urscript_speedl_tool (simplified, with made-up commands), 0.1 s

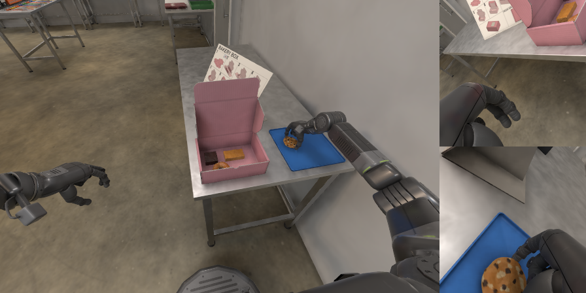R 334 582 566, 0 100 0, -29 0 96, 45, tips 15 7 125, 16 89 126, 6 45 63, -10 43 56, -22 42 51. L -343 449 238, 4 100 8, -39 8 -92, 41, tips 15 -19 125, 24 -75 125, 6 -75 126, -10 -40 66, -21 -40 59. Base. Head -12 46. Camera 1401, 0 74 67, 100 -1 0

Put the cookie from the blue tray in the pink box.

right: speedl(in_tool([0.002, -0.008, -0.009, 0.00, 0.00, 0.00]), a=5)
right: rq_move(175)
right: set_thumb([0.000, 0.000, 0.000])
right: set_index([0.000, 0.000, 0.000])
right: set_middle([0.000, 0.000, 0.000])
right: set_ring([0.000, 0.000, 0.000])
right: set_little([0.000, 0.000, 0.000])
left: speedl(in_tool([0.000, 0.000, 0.000, 0.00, 0.00, 0.00]), a=5)
left: rq_move(145)
left: set_thumb([0.000, 0.000, 0.000])
left: set_index([0.000, 0.000, 0.000])
left: set_middle([0.000, 0.000, 0.000])
left: set_ring([0.000, 0.000, 0.000])
left: set_little([0.000, 0.000, 0.000])
set_base([0.000, 0.000, 0.00])
set_head([0.00, 0.00])
